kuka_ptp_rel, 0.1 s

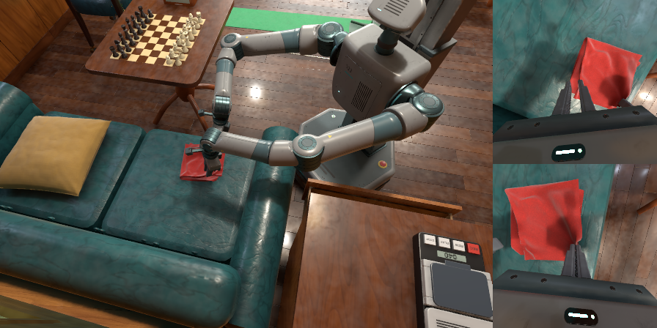R joints 76 45 -84 102 -112 83 104, 657 -264 487, 22 -3 -98, -70 -70 -14, 2. L joints 89 -8 -99 45 91 -70 44, 771 -131 531, 18 -13 -97, -17 -98 10, 18. Torso joints 320. Camera 885 471 1604, -22 -44 -87, -85 52 -5

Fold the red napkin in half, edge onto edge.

R: PTP_REL {A1 0.25, A2 -0.46, A3 -0.20, A4 0.34, A5 0.17, A6 1.03, A7 0.61}
R: GRIP(0.0)
